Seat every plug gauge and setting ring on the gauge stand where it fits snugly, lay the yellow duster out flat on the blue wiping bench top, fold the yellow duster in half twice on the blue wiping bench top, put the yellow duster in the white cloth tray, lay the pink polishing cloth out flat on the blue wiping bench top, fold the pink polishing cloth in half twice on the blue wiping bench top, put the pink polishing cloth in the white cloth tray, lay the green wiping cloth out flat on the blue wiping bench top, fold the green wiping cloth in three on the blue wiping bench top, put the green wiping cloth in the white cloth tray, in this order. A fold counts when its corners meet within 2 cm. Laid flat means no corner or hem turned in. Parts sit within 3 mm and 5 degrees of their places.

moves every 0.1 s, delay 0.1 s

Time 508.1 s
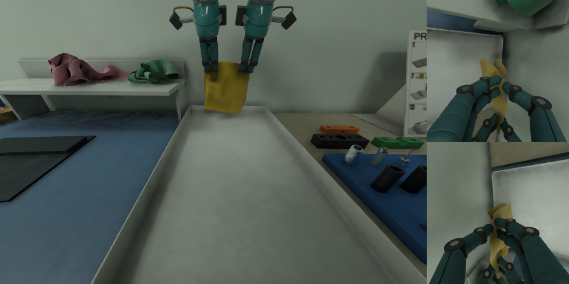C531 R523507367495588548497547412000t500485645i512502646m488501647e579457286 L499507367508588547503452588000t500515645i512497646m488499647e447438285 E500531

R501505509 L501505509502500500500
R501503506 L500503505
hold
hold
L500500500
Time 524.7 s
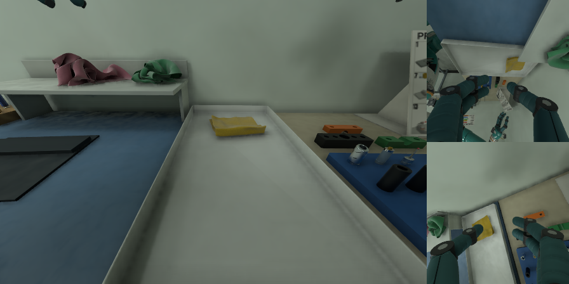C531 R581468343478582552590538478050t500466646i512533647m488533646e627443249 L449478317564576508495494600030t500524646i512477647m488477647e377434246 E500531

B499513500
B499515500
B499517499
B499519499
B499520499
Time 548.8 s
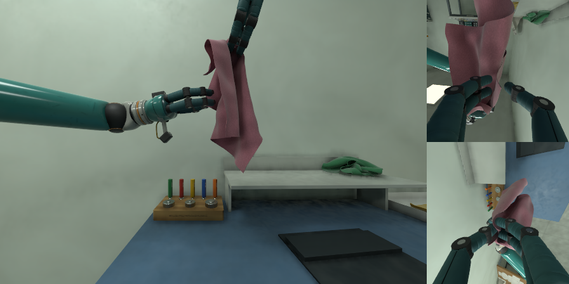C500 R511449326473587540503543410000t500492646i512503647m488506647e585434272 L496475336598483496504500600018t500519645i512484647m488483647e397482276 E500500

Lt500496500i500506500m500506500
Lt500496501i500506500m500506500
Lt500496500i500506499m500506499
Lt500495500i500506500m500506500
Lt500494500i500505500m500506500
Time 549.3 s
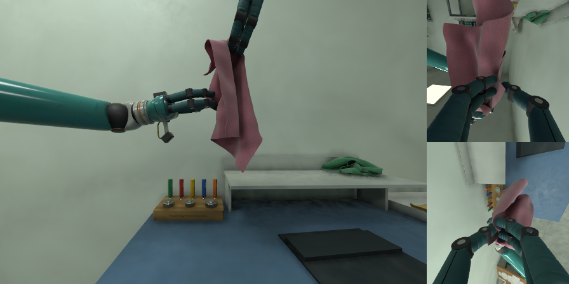C500 R511449326473587540503543410000t500492646i512503647m488506647e585434272 L496475336598483496504500600002t500512646i512493647m488493647e398482276 E500500

Lt500495500i500505500m500505500
Lt500495500i500505500m500505500
Lt500493499
Lt500496499i500503499m500503499
Lt500490495i500509496m500509496
Lt500484492i500513494m500513494
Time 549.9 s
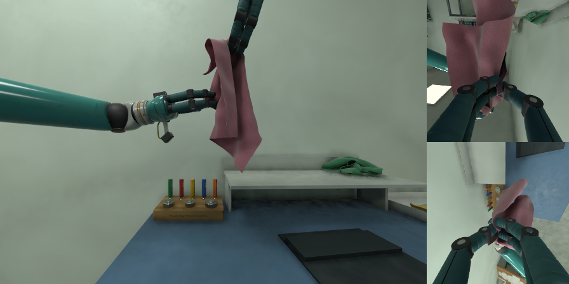C500 R511449326473587540503543410000t500492646i512503647m488506647e585434272 L496475336598483496504500600000t500508647i512496648m488496648e398482276 E500500

Lt500481490i500516492m500516492
hold
hold
Lm500514493
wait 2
R500501500499500501500 L499498500500500502500
R501502500499501503500 L498496500500499504500
R502503501499501507500 L496493499500498508500
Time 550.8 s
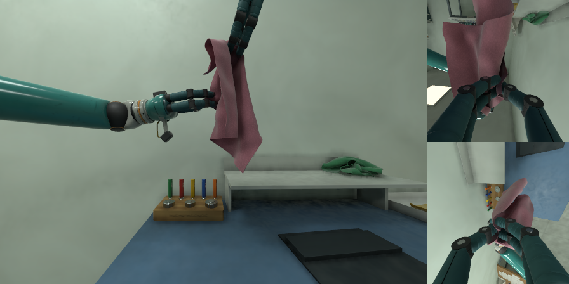C500 R511450326471587540502542409000t500492646i512503647m488506647e585435272 L496475337599486496504500600000t500507646i512497648m488498648e397480276 E500500

R503504501498501510500 L495489497501497512500
R504506502497501512500 L494487497501496514500
R504506502497501513500 L494488497500496514500
R504506503497500513500 L494488498500496515500
R504505503497500513500 L494486498501496515500
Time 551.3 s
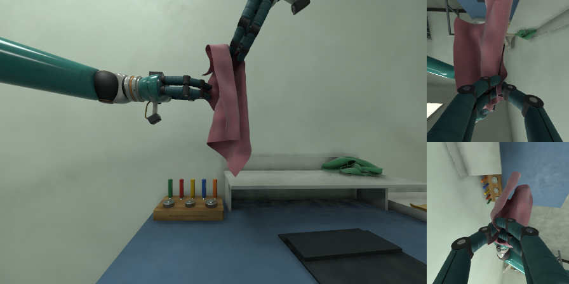C500 R512452327454581536492537407000t500492646i512503647m488506647e595442271 L493469335599510503497499600000t500507646i512497647m488498648e393464271 E500500

R504506502497501512500 L494486498501496515500
R503507502497501512500 L493487498501496515500
R503507502496501513500 L493486498501496515500
R503506502497501513500 L495486498500496515500
R503505502497501513500 L496487498500496515500
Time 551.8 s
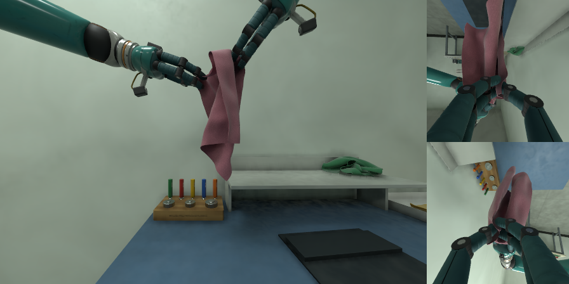C500 R513455328438571533483529406000t500492646i512503648m488506647e602449271 L489463334594534510491497600000t500507646i512497647m488498648e393450267 E500500

R502506502497501512500 L496487497501497515500
R502505502498501509500 L496490498501497511500
R501503501499500506500 L496493499500498507500
R500502501499500503500 L497497500500499504500
L499499500
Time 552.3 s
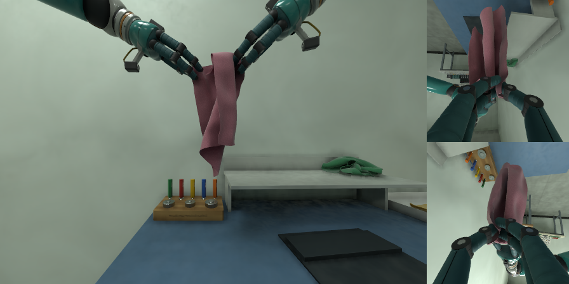C500 R514457329427561531478522405000t500492646i512503648m488506647e608456269 L487458334584552515486494599000t500507646i512498647m488498648e397438263 E500500

R500500500
hold
hold
hold
hold
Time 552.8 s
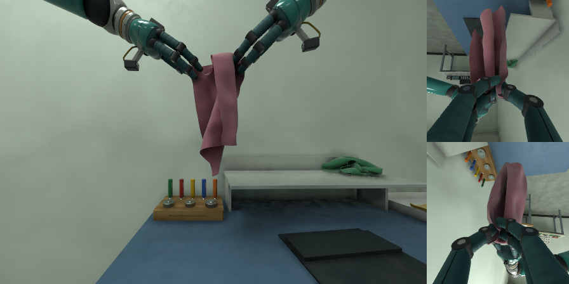C500 R514457329427561531478521405000t500492646i512503648m488506647e608456269 L487458334584552515486493599000t500507646i512498647m488498648e397438263 E500500

hold
hold
hold
hold
Rt500510495i500493496m500494497
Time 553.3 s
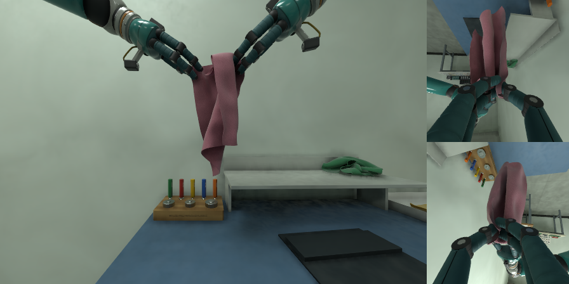C500 R514457329427561531478522405000t500492646i512503648m488506647e608456269 L487458334584552515486493599000t500507646i512498647m488498648e397438263 E500500

Rt500497498i500506499m500505499
Rt500486499i500517499m500515500
Rt500484500i500519500m500517500
Rt500486500i500515500
Rt500494500
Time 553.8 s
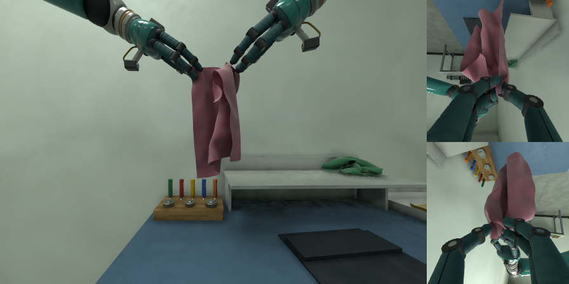C500 R514457329427561531478522405023t500479645i512519647m488519647e608456269 L487458334584552515486493599000t500507646i512498647m488498648e397438263 E500500

Rm500502500
Ri500501500
hold
hold
R502499499 L500499500500499502500
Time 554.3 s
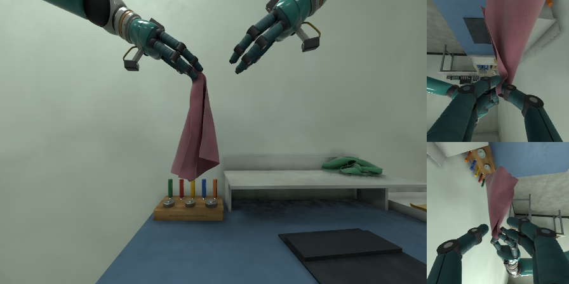C500 R514457329427561531478521405031t500475645i512523647m488523647e608456269 L487458334584552515486493599000t500507646i512498647m488498647e397438263 E500500

R505498498 L499497499501499505500
R511496496 L498495497502499509500
R517495494 L496494497503498512500e510480492
R521494493 L496492498504498514500
R521495493 L496491498504497516500
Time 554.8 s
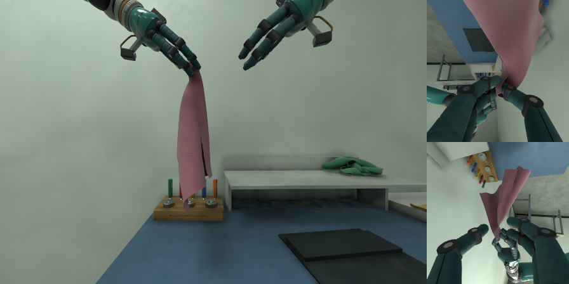C500 R521455327427561531478522405031t500475645i512523647m488523647e612456265 L485456333573565520485487598000t500507646i512498647m488498647e402430260 E500500

R519501494499499502500 L496493498503497516500
R517505495499498503500 L497493497503497516500
R515512497499498505500 L497494498504497516500
R512519497499498507500 L498493497504498516500
R510527498498497509500 L498494498503498514500
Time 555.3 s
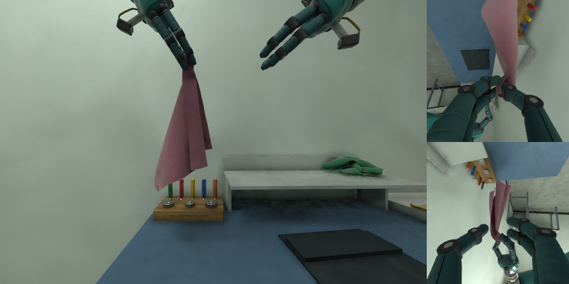C500 R529460324422556528479518404031t500475645i512523647m488523647e620462259 L483453331550582528486476596000t500507646i512498647m488498647e410420256 E500500

R509530499497496510500 L499495498503497513500
R508532500497495510500 L499497499503498513500
R508532500498495511500 L499497498503498513500
R507533500498496511500 L499497498503498512500
R506533499498496510500 L499496498503498512500
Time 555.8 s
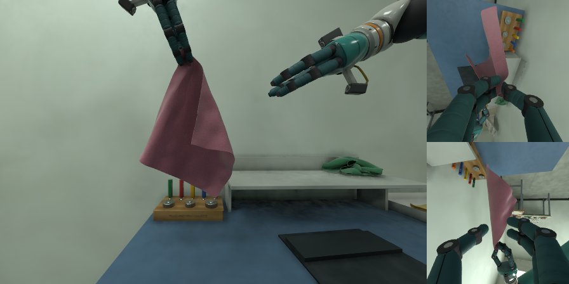C500 R533475324412543520483511402031t500475645i512523647m488523647e625473255 L482451331531589533488469594000t500507646i512498647m488498647e417415254 E500500

R506531499498496510500 L499496499503498512500
R507530499497496510500 L500496499503498512500
R506523500498497508500 L499498499502498509500e515492495
R504516501499498505500 L500498499501499506500
R501507500
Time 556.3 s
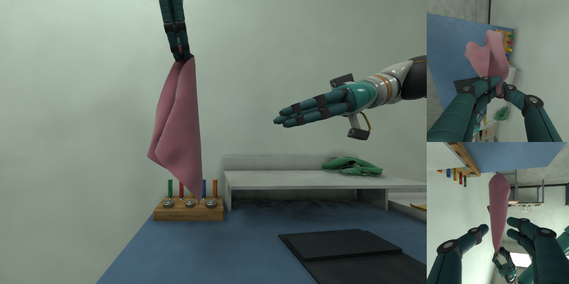C500 R537489323405527513488505401031t500475645i512523647m488523647e627489252 L481449330511592538492462592000t500507646i512498647m488498647e427410252 E500500

R500504500 L499501500
hold
hold
hold
hold
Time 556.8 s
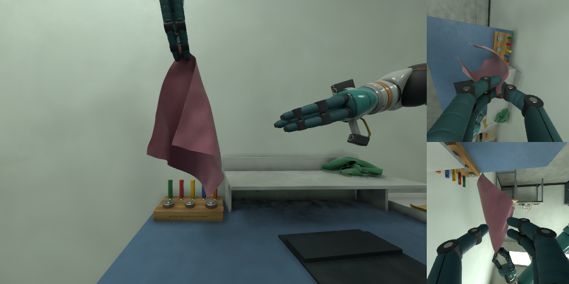C500 R537491323405527512488504401031t500475645i512523647m488523647e627490252 L481450330511592538492463592000t500507646i512498647m488498647e427411252 E500500

hold
hold
hold
hold
hold
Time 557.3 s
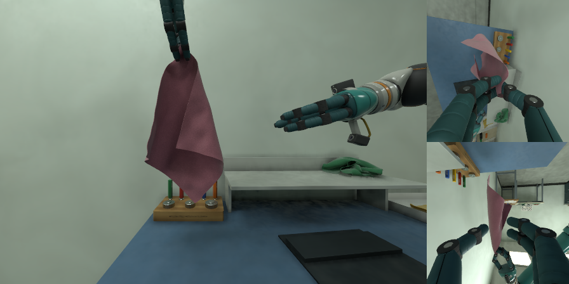C500 R537491323405527512488504401031t500475645i512523647m488523647e627490252 L481450330511592538492463592000t500507646i512498647m488498647e427411252 E500500

hold
hold
hold
hold
hold
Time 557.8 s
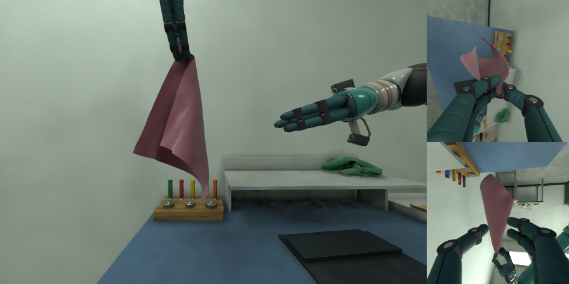C500 R537490323405527512488504401031t500475645i512523647m488523647e627490252 L481450330511592538492463592000t500507646i512498647m488498647e427411252 E500500

hold
hold
hold
hold
hold
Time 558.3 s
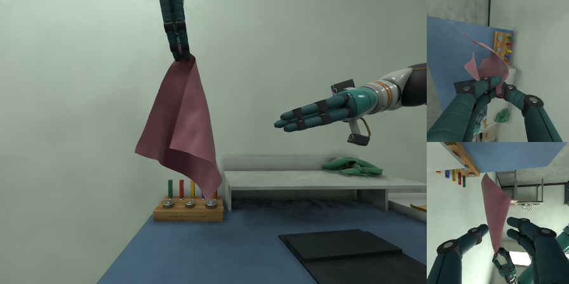C500 R537491323405527512488504401031t500475645i512523647m488523647e627490252 L481450330511592538492463592000t500507646i512498647m488498647e427411252 E500500

hold
hold
hold
hold
hold
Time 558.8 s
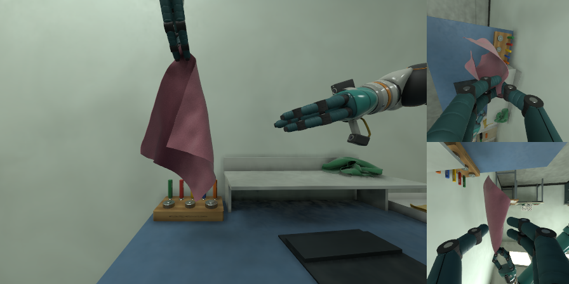C500 R537491323405527512488504401031t500475645i512523647m488523647e627490252 L481450330511592538492463592000t500507646i512498647m488498647e427411252 E500500

hold
hold
hold
hold
hold
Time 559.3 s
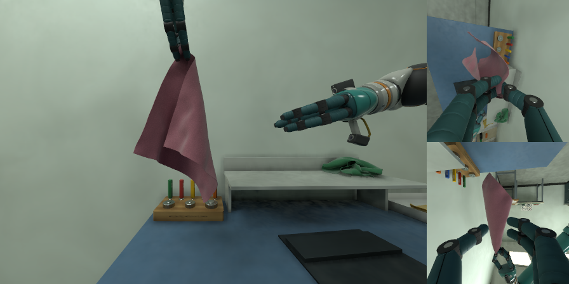C500 R537491323405527512488504401031t500475645i512523647m488523647e627490252 L481450330511592538492463592000t500507646i512498647m488498647e427411252 E500500

hold
hold
hold
hold
hold
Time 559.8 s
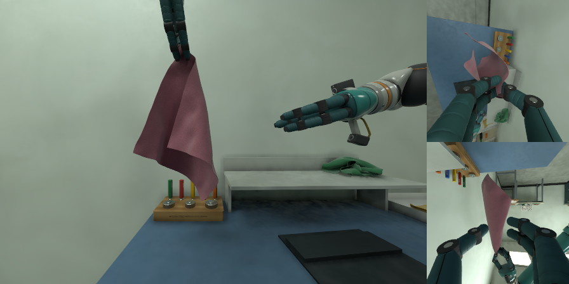C500 R537491323405527512488504401031t500475645i512523647m488523647e627490252 L481450330511592538492463592000t500507646i512498647m488498647e427411252 E500500

hold
hold
hold
hold
hold
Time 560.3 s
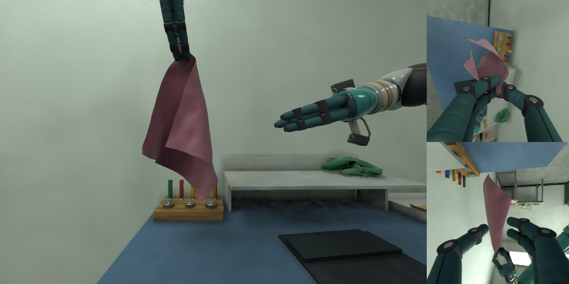C500 R537491323405527512488504401031t500475645i512523647m488523647e627490252 L481450330511592538492463592000t500507646i512498647m488498647e427411252 E500500

hold
hold
hold
hold
hold
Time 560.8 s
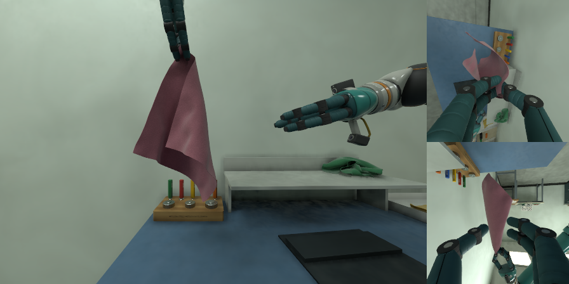C500 R537491323405527512488504401031t500475645i512523647m488523647e627490252 L481450330511592538492463592000t500507646i512498647m488498647e427411252 E500500

hold
hold
hold
hold
hold
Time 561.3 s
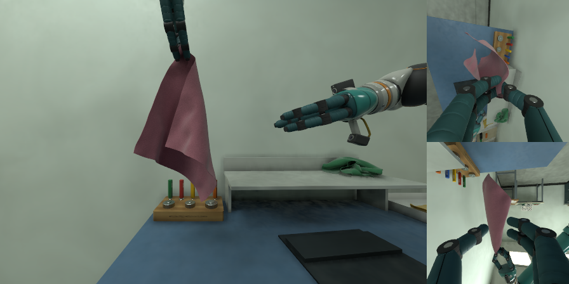C500 R537491323405527512488504401031t500475645i512523647m488523647e627490252 L481450330511592538492463592000t500507646i512498647m488498647e427411252 E500500

hold
hold
hold
hold
hold
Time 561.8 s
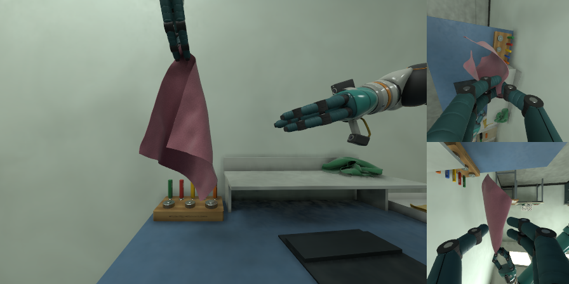C500 R537491323405527512488504401031t500475645i512523647m488523647e627490252 L481450330511592538492463592000t500507646i512498647m488498647e427411252 E500500

hold
hold
hold
hold
hold
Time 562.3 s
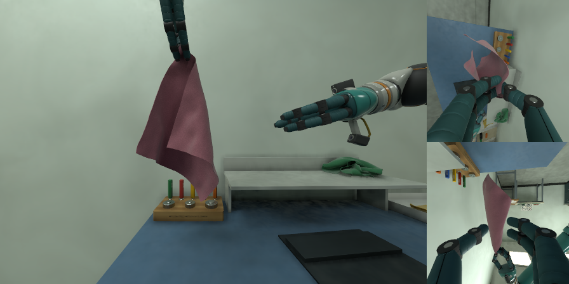C500 R537491323405527512488504401031t500475645i512523647m488523647e627490252 L481450330511592538492463592000t500507646i512498647m488498647e427411252 E500500

hold
hold
hold
hold
hold
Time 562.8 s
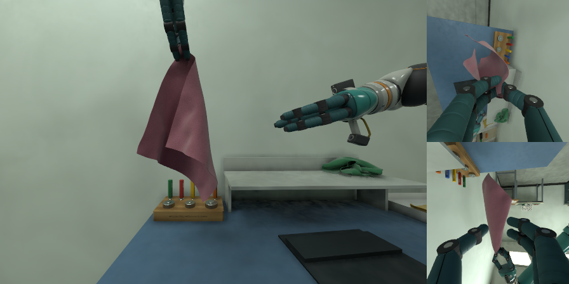C500 R537491323405527512488504401031t500475645i512523647m488523647e627490252 L481450330511592538492463592000t500507646i512498647m488498647e427411252 E500500

hold
hold
hold
hold
hold
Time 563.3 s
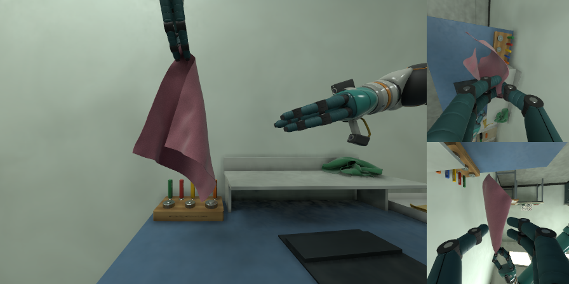C500 R537491323405527512488504401031t500475645i512523647m488523647e627490252 L481450330511592538492463592000t500507646i512498647m488498647e427411252 E500500

hold
hold
hold
hold
hold
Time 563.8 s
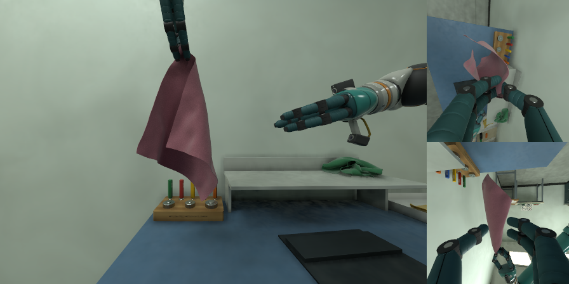C500 R537491323405527512488504401031t500475645i512523647m488523647e627490252 L481450330511592538492463592000t500507646i512498647m488498647e427411252 E500500

hold
hold
hold
hold
hold
hold
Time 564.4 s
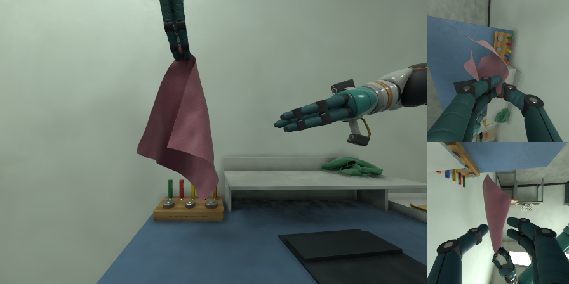C500 R537491323405527512488504401031t500475645i512523647m488523647e627490252 L481450330511592538492463592000t500507646i512498647m488498647e427411252 E500500

hold
hold
hold
hold
hold
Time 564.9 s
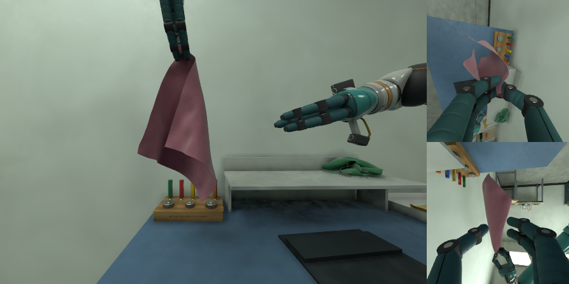C500 R537491323405527512488504401031t500475645i512523647m488523647e627490252 L481450330511592538492463592000t500507646i512498647m488498647e427411252 E500500

hold
hold
hold
hold
hold
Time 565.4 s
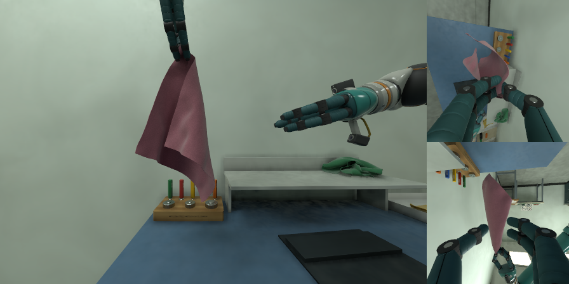C500 R537491323405527512488504401031t500475645i512523647m488523647e627490252 L481450330511592538492463592000t500507646i512498647m488498647e427411252 E500500

hold
hold
hold
hold
hold
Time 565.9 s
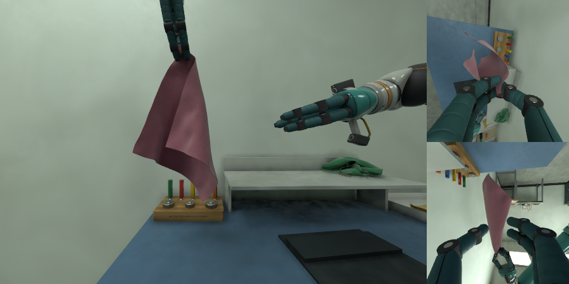C500 R537491323405527512488504401031t500475645i512523647m488523647e627490252 L481450330511592538492463592000t500507646i512498647m488498647e427411252 E500500

hold
hold
hold
hold
hold
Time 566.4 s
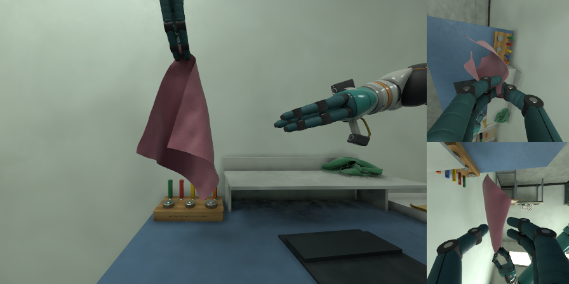C500 R537491323405527512488504401031t500475645i512523647m488523647e627490252 L481450330511592538492463592000t500507646i512498647m488498647e427411252 E500500

hold
hold
hold
hold
hold
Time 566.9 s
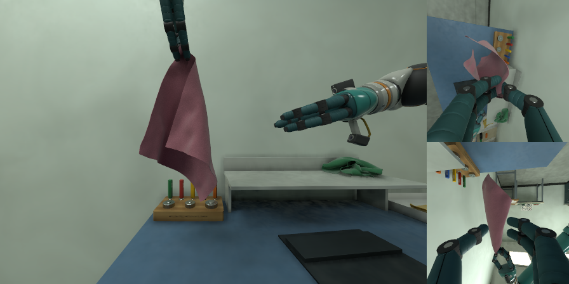C500 R537491323405527512488504401031t500475645i512523647m488523647e627490252 L481450330511592538492463592000t500507646i512498647m488498647e427411252 E500500

hold
hold
hold
hold
hold
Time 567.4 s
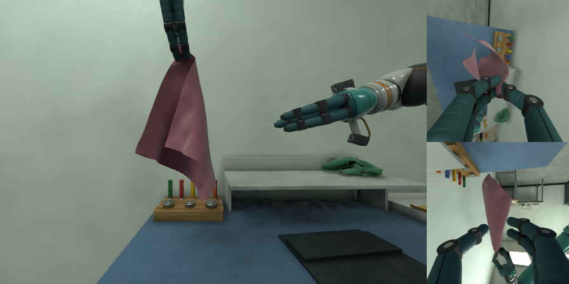C500 R537491323405527512488504401031t500475645i512523647m488523647e627490252 L481450330511592538492463592000t500507646i512498647m488498647e427411252 E500500

hold
hold
hold
hold
hold
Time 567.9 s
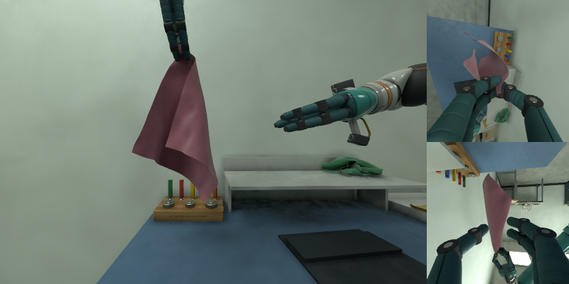C500 R537491323405527512488504401031t500475645i512523647m488523647e627490252 L481450330511592538492463592000t500507646i512498647m488498647e427411252 E500500

hold
hold
hold
hold
hold
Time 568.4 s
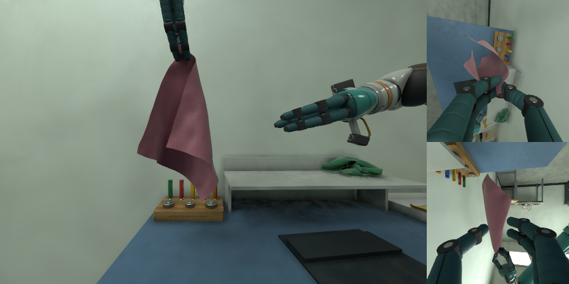C500 R537491323405527512488504401031t500475645i512523647m488523647e627490252 L481450330511592538492463592000t500507646i512498647m488498647e427411252 E500500

hold
hold
hold
L500500500501502501500
L500500499501506502500
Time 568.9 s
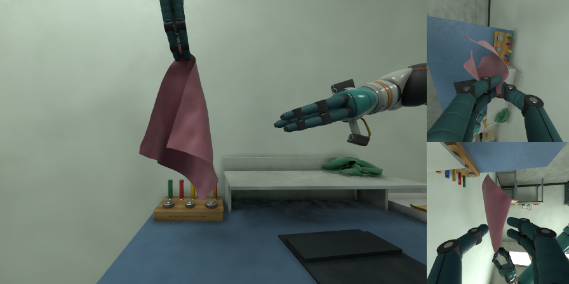C500 R537491323405527512488504401031t500475645i512523647m488523647e627490252 L481450330511592538493462592000t500507646i512498647m488498647e427411252 E500500

L500500499501510503500
L499500499501514505500
L498501499501517506500
L499501499501517506500
L499501499502517506500
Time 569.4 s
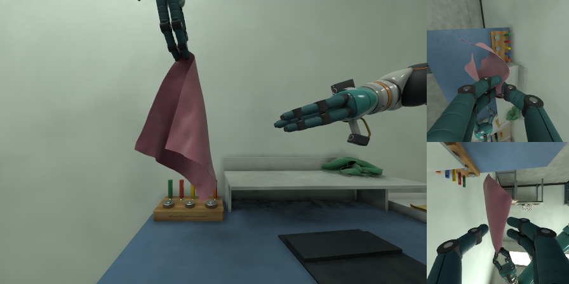C500 R537491323405527512488504401031t500475645i512523647m488523647e627490252 L480450330512592537517461590000t500507646i512499647m488498647e425412253 E500500

L500500499502518506500
L499500500501517506500
L499499500501517506500
L499499500502517506500
L500500499502517506500
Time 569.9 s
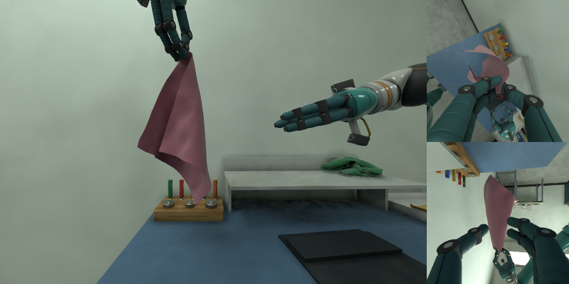C500 R537491323405527512488504401031t500475645i512523647m488523647e627490252 L480450329514592536550462578000t500507646i512499647m488498647e423414255 E500500

L500500498502517506500
L500499499502518506500
L500499499502517506500e500501501
Re502497500 L500500499502517506500
L500500499503517506500
